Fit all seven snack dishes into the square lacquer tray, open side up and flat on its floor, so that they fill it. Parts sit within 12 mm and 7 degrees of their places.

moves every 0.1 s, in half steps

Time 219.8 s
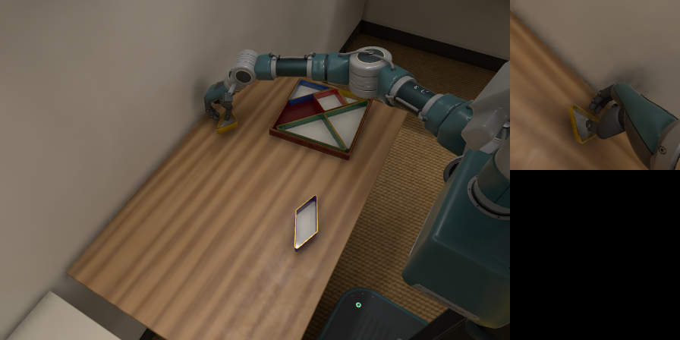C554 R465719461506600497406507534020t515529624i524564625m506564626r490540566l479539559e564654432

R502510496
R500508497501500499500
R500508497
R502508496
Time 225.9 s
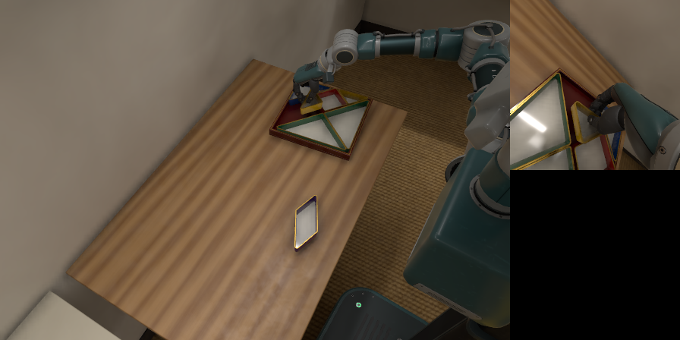C554 R532711469507600497407507537000t515539624i523552625m507551625r490542556l478541551e630645441

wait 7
Rt501520492r500501500
hold
R500502497501500501500
R500504497500500503500
R502508496500500503500
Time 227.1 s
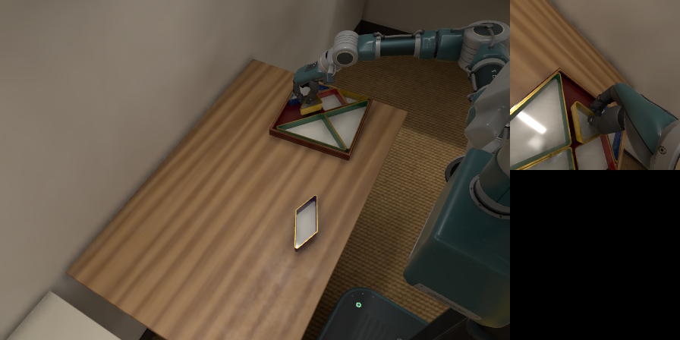C554 R532711469506600497407506537000t515539624i523552625m507551625r490543556l478541551e630645441

R502508496500500503500
R500508497
R500506497501500501500
R502508496
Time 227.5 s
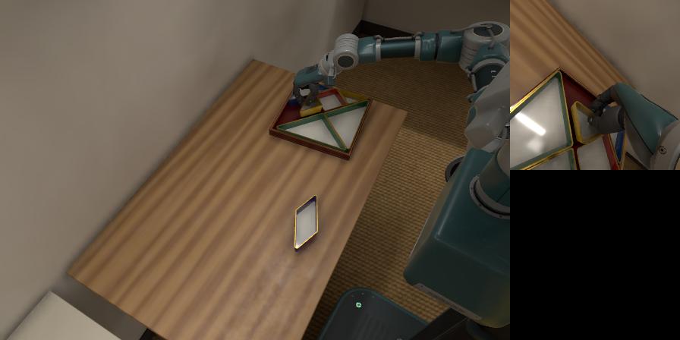C554 R532714469504600498407505537000t515539624i523552625m507551625r490543556l478541551e630645440

R503508497
R504508499
R503508497
R503508497
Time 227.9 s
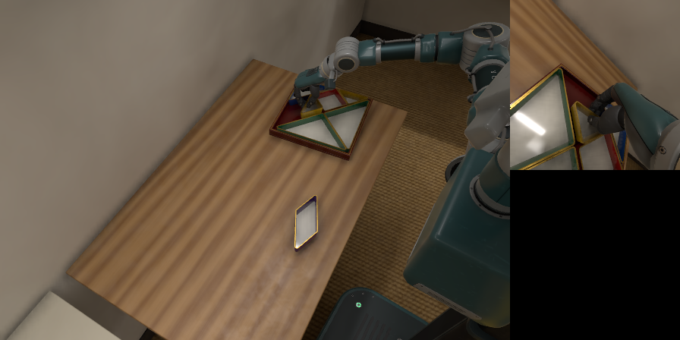C554 R533716469504600498407505537000t515539624i523552625m507551625r490543556l478541551e630646440

R502508496
R502508496
R502508496
R502508496
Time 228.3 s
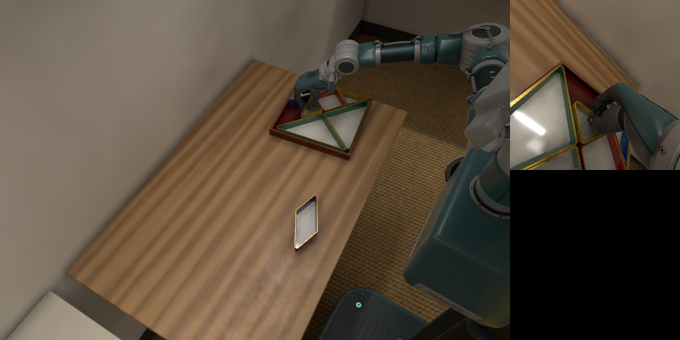C554 R533718469504600498407505537000t515539624i523552625m507551625r490543556l478541551e630646440

R503508494
R502506496
R500504497
hold
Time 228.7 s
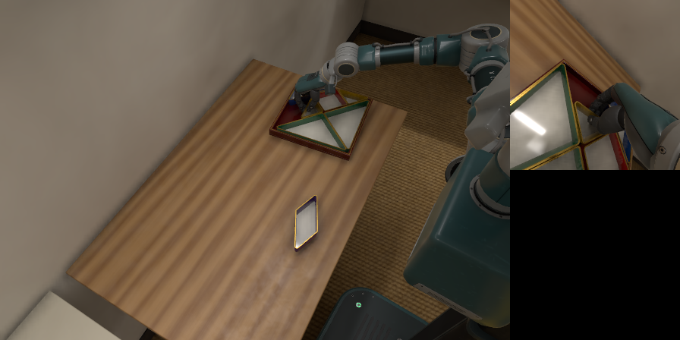C554 R533720469504600498407505537000t515539624i523552625m507551625r490543556l478541551e630647440

hold
hold
Rt500510497i499495498m499495498
Rt500501500i500499500m500499500
Rt500499500i500501500m500501500
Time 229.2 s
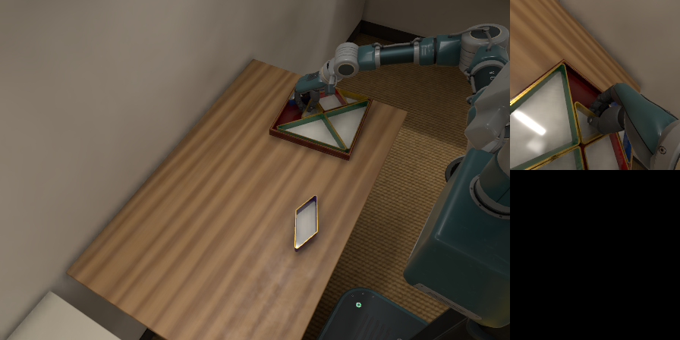C554 R533720469504600498407505537000t515538624i523553625m507552626r490543556l478541551e630647440

Rt500499500i500502500m500502500
Rt500499499i500502499m500502499
Rt500498500i500503500m500503500
Rt500492500i500508500m500510500r500498503l500499501
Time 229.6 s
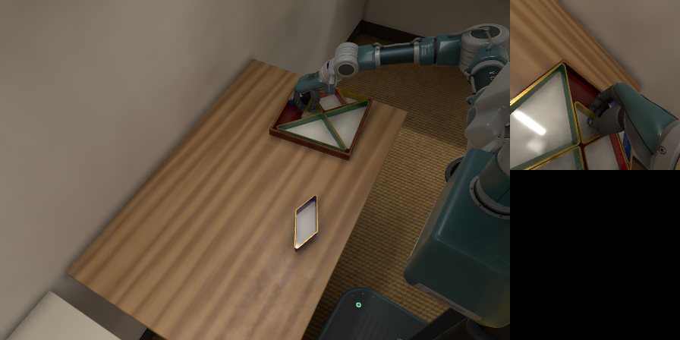C554 R533720469504600498407505537005t515536624i523556625m507555625r490543556l478541551e630647440

Rt500493500r500497504l501498505
Rt500496500i501506500m499507500r500498507
Rm499502500l500499503
Rr500500504l500500502
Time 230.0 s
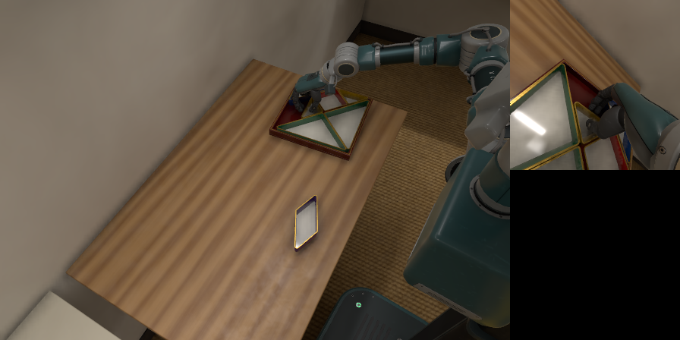C554 R533720469504600498407505537018t515530624i524563625m506563625r490540563l478539556e630647440

Rl500500502
Rr500500502
Rr500500502l500500502
hold
R500496497
R502490496l501500501
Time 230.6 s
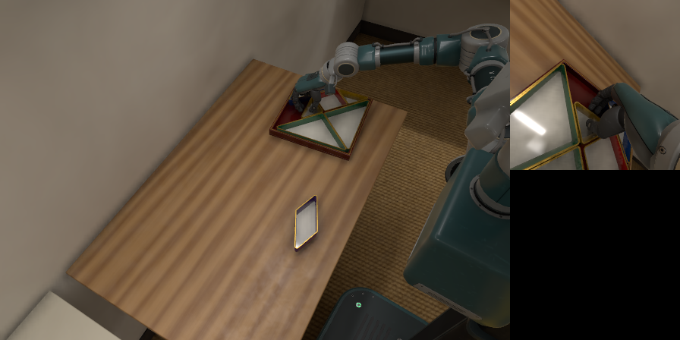C554 R533719469504600498407505537018t515530624i524563625m506563625r490540566l478539559e630647440

R502480496
R502472496
R502466496
R502464496
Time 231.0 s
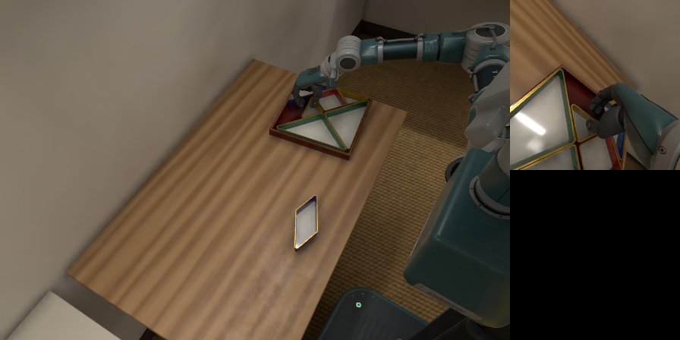C554 R533713469504600498407505537018t515530624i524563625m506563625r490540566l479539559e632645440

R503470497
R500478497
R499488499
hold
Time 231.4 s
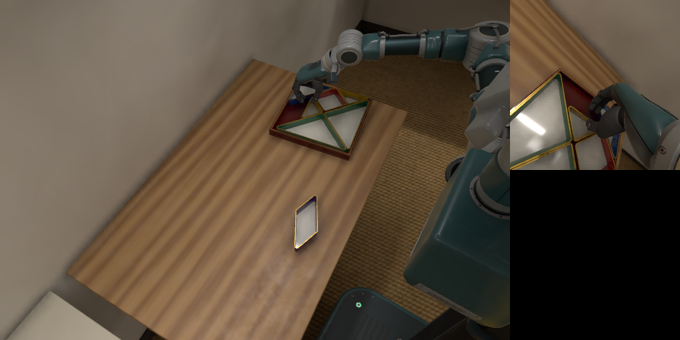C554 R533710469504600498407505537018t515530624i524563625m506563625r490540566l479539559e632645440

R500498497
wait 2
R499496493t500499500i500501500m500501500
R498492489
R497486479500498500500
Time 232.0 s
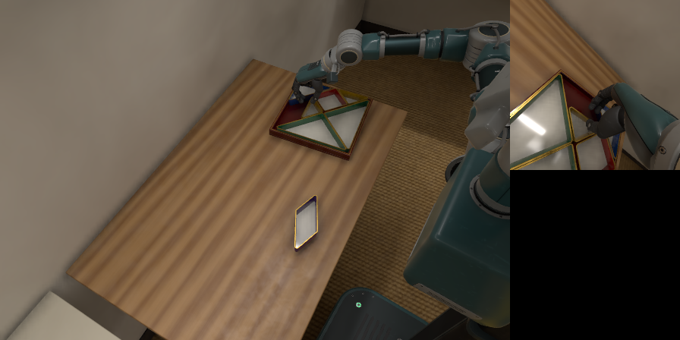C554 R533709468504600498407505537019t515530624i524564625m506564625r490540566l479539559e632644440

R497482467i500501500m500501500
R495482450500496500500e507492499
R491484435500496500500e507490499
R489490423500494497500
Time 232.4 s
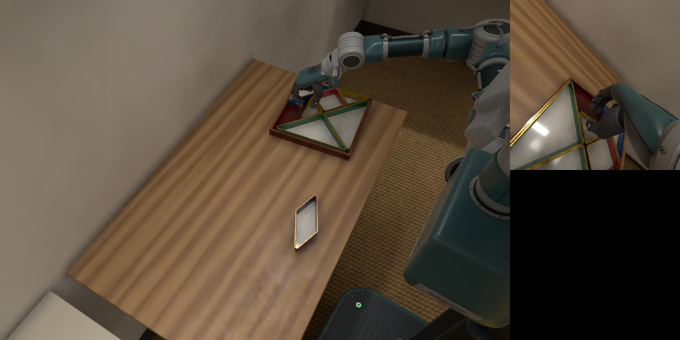C554 R532705458504600498406505534020t515529624i524564625m506565625r490540566l479539559e634643439

R488498419500494497500
R486500420499494499500
R486498420499492499500
R485496419499492499500
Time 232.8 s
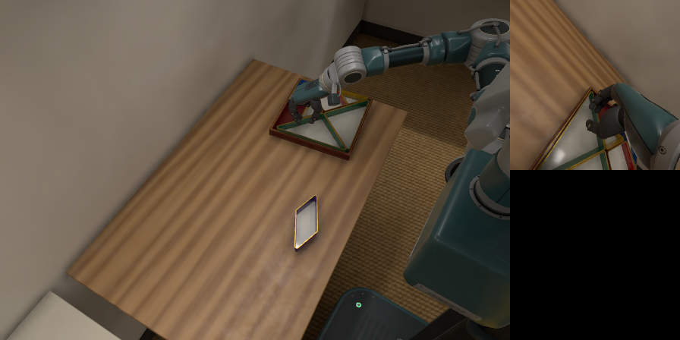C554 R529705441506600498405506529020t515529624i524565625m506565625r490540566l479539559e631643440

R485494416500492497500
R488498416500492497500
R489502415499492499500
R488502413499492499500e464500508
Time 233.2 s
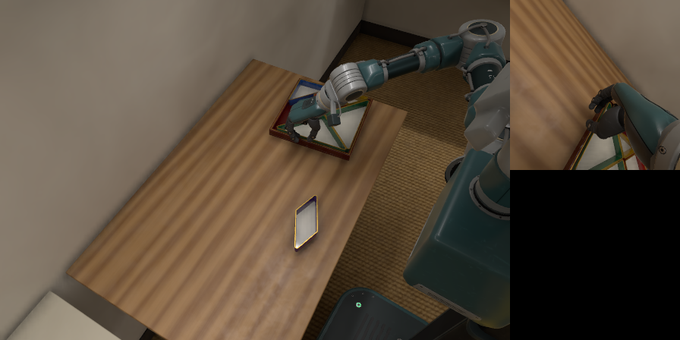C554 R526705423507600498403508524020t515529624i524565625m506565625r490540566l479539559e626645442

R485500413500494497500
R485500416500494497500
R487500417499492499500
R488498419499492499500
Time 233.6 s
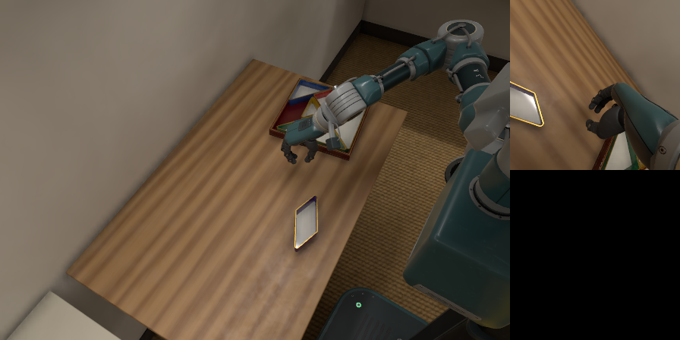C554 R523705405509600498402509519020t515529624i524565625m506565625r490540566l479539559e614646444

R491498419500492497500
R492502418500492497500
R492504415499494499500e432510497
R492504418499494499500e428508493
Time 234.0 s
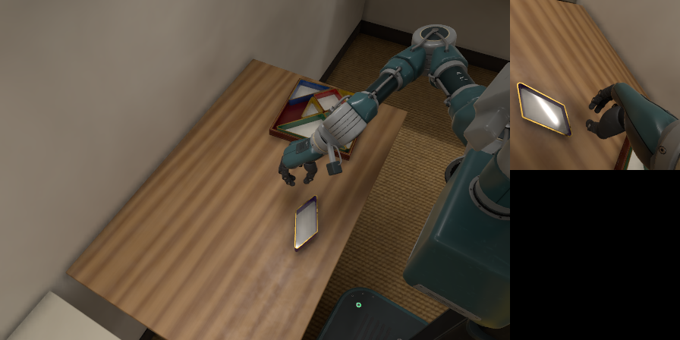C554 R521706388511599498402511513020t515529624i524565625m506565625r490540566l479539559e600649443

R491502422500492497500e430512491
R492508432e434514487
R494514443500496500500
R496522457500496500500
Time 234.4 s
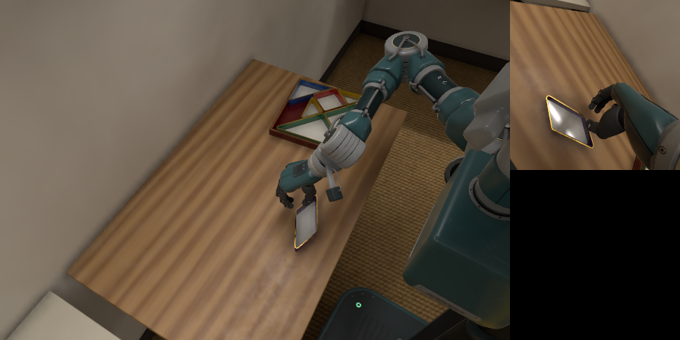C554 R519707373512599499401512509020t515529624i524565625m506565625r490540566l479539559e585652441

R498528469
R498528480
R499524487
R500518492
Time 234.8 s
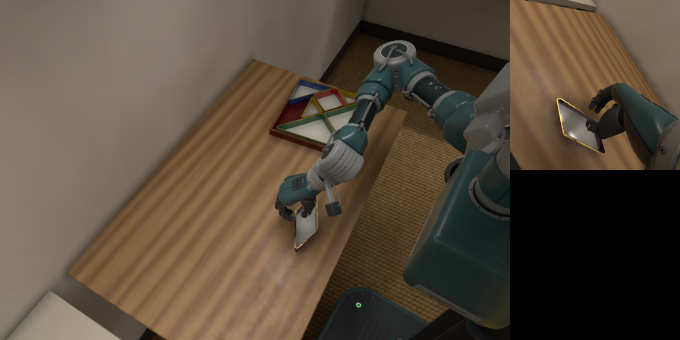C554 R519713369512599499401512508020t515529624i524565625m506565625r490540566l479539559e581656439

R499510496
hold
R500500497
hold
R500500497
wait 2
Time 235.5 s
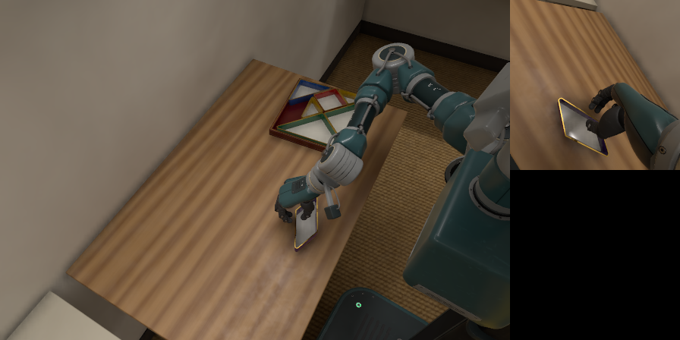C554 R519715368512599499401512508020t515529624i524565625m506565625r490540566l479539559e580657438

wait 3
R499502499
R499504499
R500506497
R500508497
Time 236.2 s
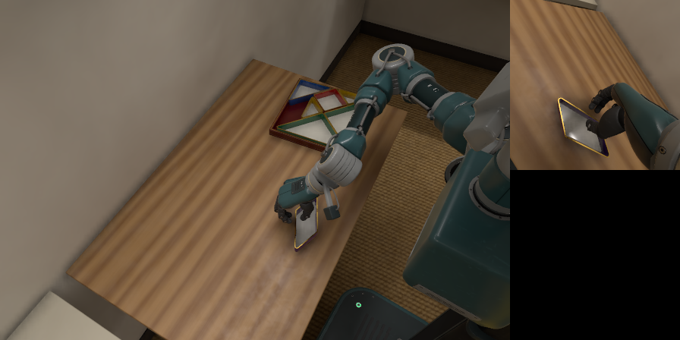C554 R518716368512599499401512508020t515529624i524565625m506565625r490540566l479539559e580658438

R501510499
R501510499
R501510499
R500510497
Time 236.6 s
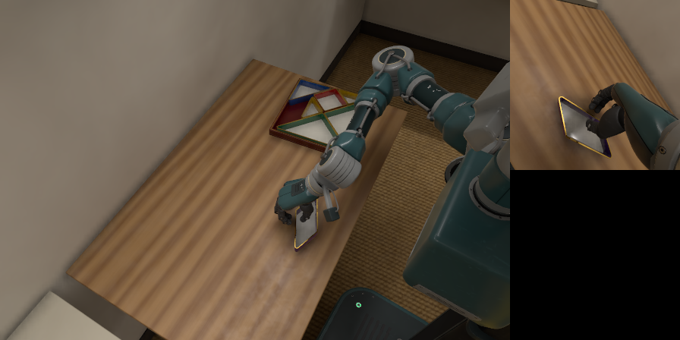C554 R518718369512599499401512508020t515529624i524565625m506565625r490540566l479539559e581659438

R501510499
R502508496
R502508496
hold
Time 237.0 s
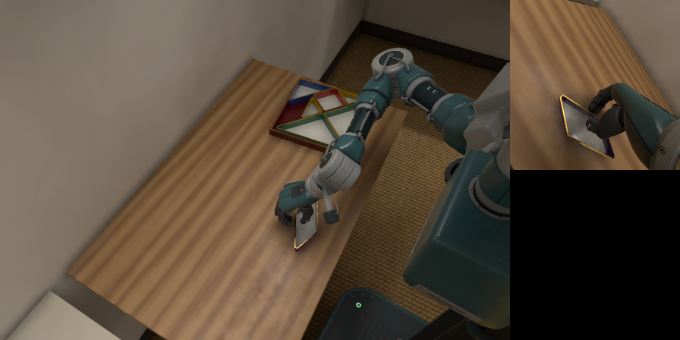C554 R519720368512599499401512508020t515529624i524565625m506565625r490540566l479539559e581661438

R500502497
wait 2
R500502497t500501500m500499500
R500502500t500504500i500499500m500498500
R500502500t501513497i499494499m500494498r500500498l500500498
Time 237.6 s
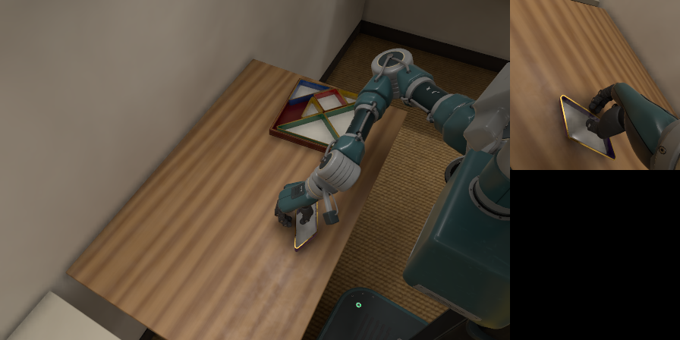C554 R519721369512599499401512508019t515530624i524564625m506564625r490540566l479539559e581661438

Rt500504500i500496500m500496500r500499500l500499500
Rt500502500i500496500m500496500r500500501l500500501
Rt499499502i500497501m500497501r500500501l500500501
Rt500501501i500496501m500496501
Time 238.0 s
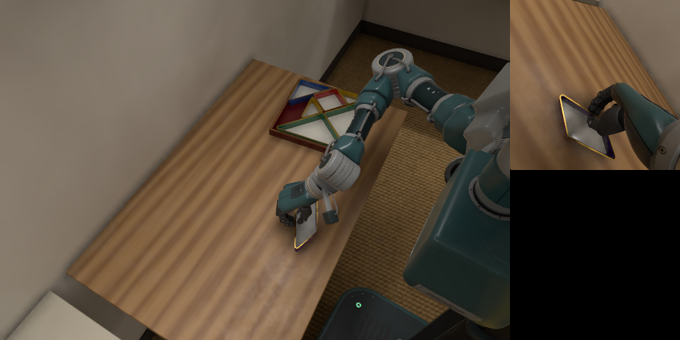C554 R518721369512599499401512508008t515536624i524559625m506559625r490540566l479539560e581661438

Rt500503500i500495500m500495500
Rt500505500i500494500m500495500
Rt500505500i500494500m500494500
Rt500503500m500499500
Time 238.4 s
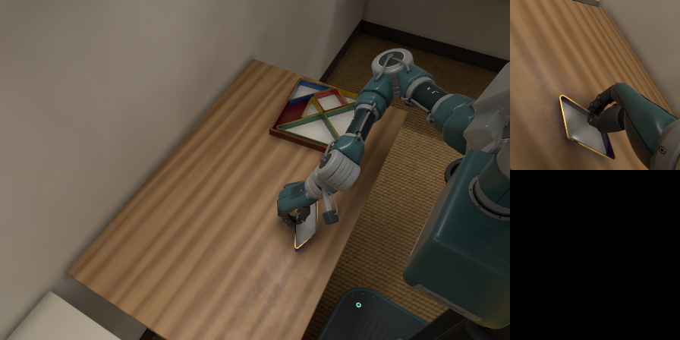C554 R518721369512599499401512508001t515539625i524554626m507554626r490540566l479539559e581661438

Rt501511496i498494497m499494497r500500498l500500499
Rt503523489i497489494m499490493r500500497l501500497
Rt504530484i496486492m499486491
Rt504529485r500500497
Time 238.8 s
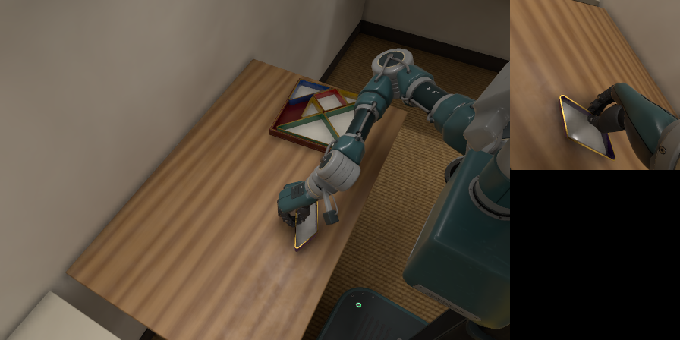C554 R519721369512599499401512508000t515541624i523553625m507553625r490540564l479539557e581661438

R500496497i496484493m498486492r500500497l501500498
R500494497t503529486m496486493l500500498
R500488497r500500497l500500498
R500484497i501482492r500500497l500500498
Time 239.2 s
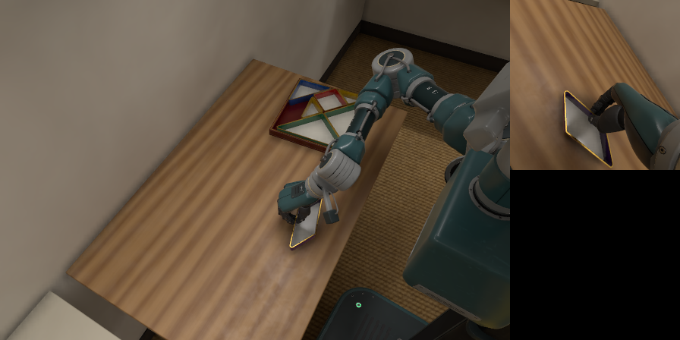C554 R519720369512599499401512508000t515541624i518554625m506552624r490540561l479539555e581660438

R500478497501500499500e496482504
R501472499m499488493r500501497l500501498e496476504
R501468499500500497500
R501466499
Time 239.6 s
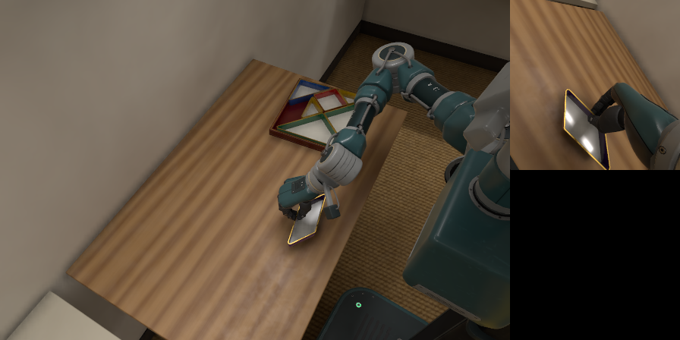C554 R519714369513599499401513508000t515540624i517553625m504550624r490541558l479540552e580656438

R500462500500500497500t502529486i503482492m501490495r499501499l500501499
R500462503500500497500
R498468513500502497500
R499476525t501529485i500483492r500502499l500501499
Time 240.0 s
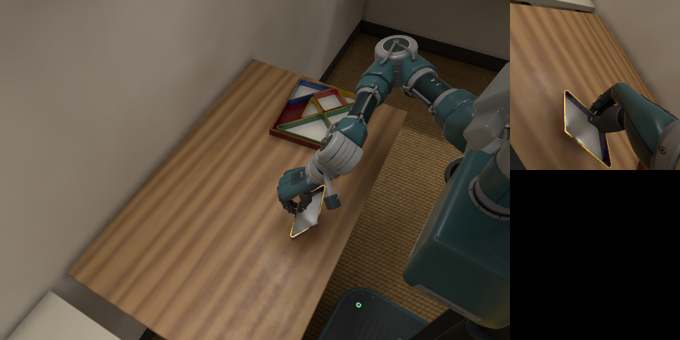C554 R519707370515599499401515509000t515540624i520554625m503551625r490541557l478541552e580652439

R498484537499504499500
R499490547500506500500
R499494555500506500500
R499496561500506500500t500529486i499484493
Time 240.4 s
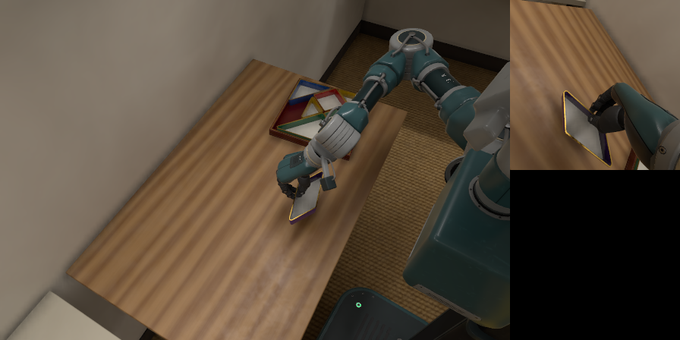C554 R518704381515599498402515512000t515540624i521553625m503551625r490543556l478542551e590649442

R497500565501506501500e556486511
R497502565501508501500
R497500565501508501500
R497500565501506501500t499529485i498485493m503489493
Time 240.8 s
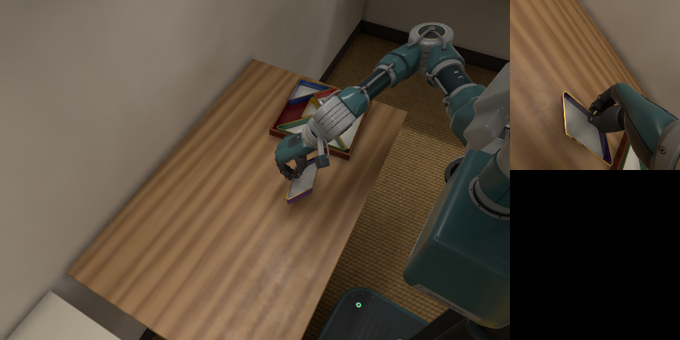C554 R518705396514599497403514518000t515540624i522553625m502551625r490543556l478542551e600647444

R500500565501506501500
R500498565501508501500
R500496565501508501500
R500496565500506503500
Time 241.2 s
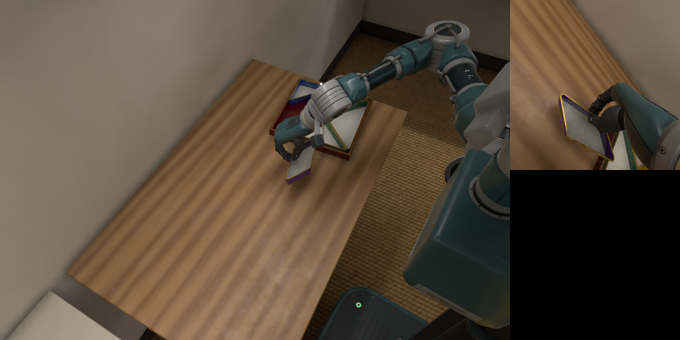C554 R517705410513599497404513523000t515540624i521553625m509552625r490543556l478542551e609646444

R499498566501506501500
R496498566500508500500
R494500565500508500500e516494499
R497500565501506501500e518492499
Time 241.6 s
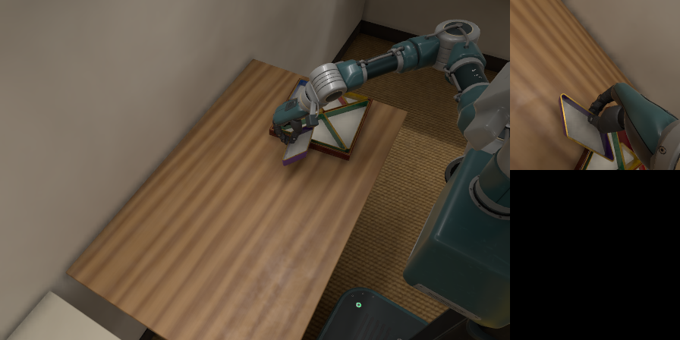C554 R517705426512599496405513528000t515540624i521553625m509552625r490543556l478542551e614645444

R497500565501506501500e513494499
R497500565501508501500
R499500564501508501500t498529486i499486494m496487493
R503498562501506501500
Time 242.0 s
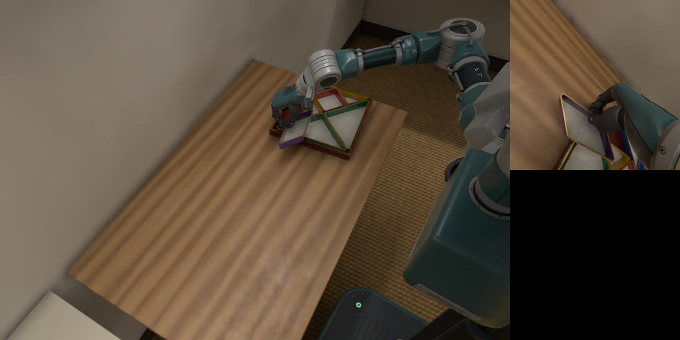C554 R516705440511599496406511533000t515540624i522552625m509552625r490543556l478542551e616645443

R503496562501506501500
R500496562501508501500t498530485i497490496m496485492
R500496562500508503500t499530485i497492497
R502498561501506501500
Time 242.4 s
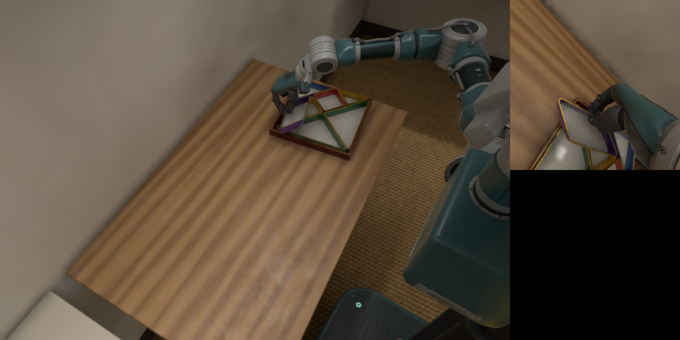C554 R516705455509599496408510538000t513540624i524552625m505553625r490543556l478542551e617645443

R503500557501506501500i497490495m500486492
R501504548501506501500
R498508537t502529486i497489495m502487493
R496510525500502500500i498487495m504489494
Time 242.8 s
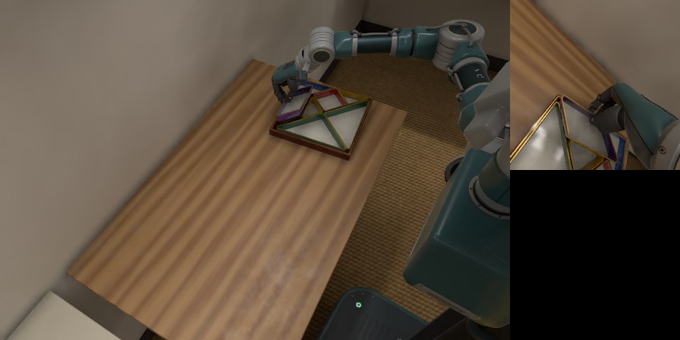C554 R516706466508600496409509541000t512540624i523553625m502552625r490543556l478542551e615646443

R497510514500502500500
R500510506i497488495m498485492
R500508500i496491496
R500504497
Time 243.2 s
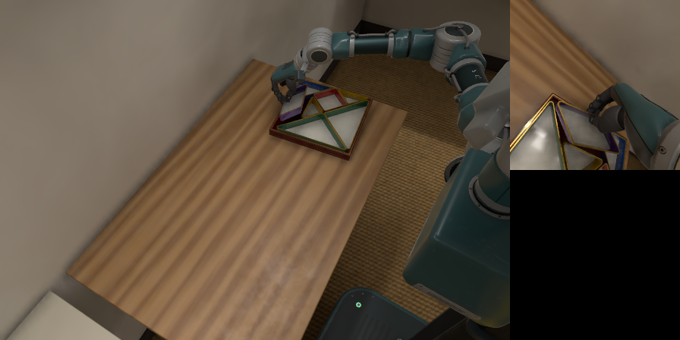C554 R516709469508600495410509542000t513541624i524551625m509554626r490543556l478542551e614647443

R500500497t503529486m495483491
hold
Rt505529486i497491496m495483490
hold
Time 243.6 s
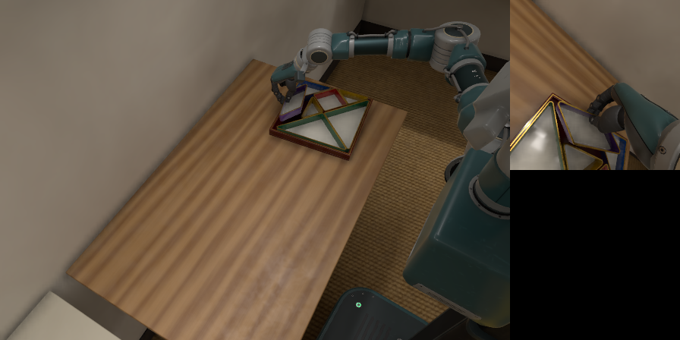C554 R516709469508600495410509542000t512541624i524551625m508554626r490543556l478542551e614647443

hold
Ri498489495
hold
R502496496
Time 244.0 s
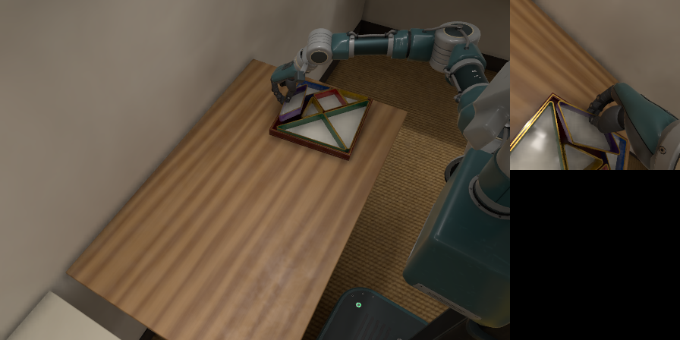C554 R516709469508600495410509542000t513540624i525551625m508553626r490543556l478542551e614647443

Rt506530485i497491496m497483490
hold
hold
Rt507529485m499484491
